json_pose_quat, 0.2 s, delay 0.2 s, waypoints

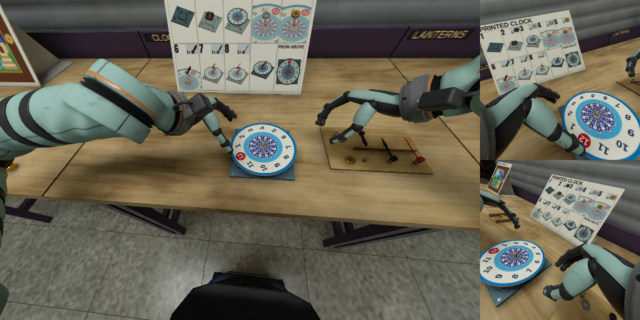R 520 -142 84, -15 48 -86, 95 32 1, 40, tips 13 13 105, 18 65 105, 3 66 105. L 508 62 79, 2 -55 -83, -100 -7 2, 81, tips 12 10 103, 18 -89 104, 3 -90 105. Base. Camera 268 9 335, 54 8 -84, 10 -99 -4
{"right": {"position": [0.520, -0.142, 0.084], "rotation": [0.210, -0.563, -0.784, -0.155], "gripper": 0.040, "thumb": [0.013, 0.013, 0.105], "index": [0.018, 0.065, 0.105], "middle": [0.003, 0.066, 0.105]}, "left": {"position": [0.508, 0.062, 0.079], "rotation": [0.204, 0.704, -0.649, 0.204], "gripper": 0.081, "thumb": [0.012, 0.010, 0.103], "index": [0.018, -0.089, 0.104], "middle": [0.003, -0.090, 0.105]}, "base": [0.000, 0.000, 0.000]}

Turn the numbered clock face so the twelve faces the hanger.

{"right": {"position": [0.527, -0.156, 0.087], "rotation": [0.169, -0.473, -0.858, -0.108], "gripper": 0.044, "thumb": [0.013, 0.011, 0.104], "index": [0.018, 0.068, 0.105], "middle": [0.003, 0.068, 0.106]}, "left": {"position": [0.507, 0.045, 0.085], "rotation": [0.150, 0.718, -0.661, 0.161], "thumb": [0.012, 0.011, 0.104], "middle": [0.004, -0.090, 0.105]}}
